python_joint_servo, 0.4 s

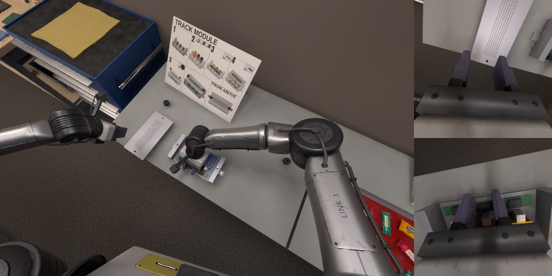R joints 76 0 -116 89 -75 58 -82, 320 113 44, -45 13 -89, 28 96 0, 30. L joints 61 90 -86 133 -124 55 44, 369 397 164, 38 -6 -92, -16 -99 0, 41. Torso joints 438. Base. Head 14 69. Camera 214 14 711, 35 9 -93, 25 -97 0
right.servo_j([1.323, -0.008, -2.016, 1.558, -1.305, 1.009, -1.436])
right.gripper.move(0.030)
left.servo_j([1.073, 1.567, -1.508, 2.323, -2.162, 0.957, 0.775])
left.gripper.move(0.041)
torso.move(0.438)
base.move(0.000, 0.000, 0.000)
head.move(0.251, 1.200)

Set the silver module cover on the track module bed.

right.servo_j([1.402, 0.031, -1.970, 1.664, -1.282, 1.022, -1.338])
left.servo_j([1.073, 1.525, -1.498, 2.166, -1.877, 0.869, 0.527])
left.gripper.move(0.081)
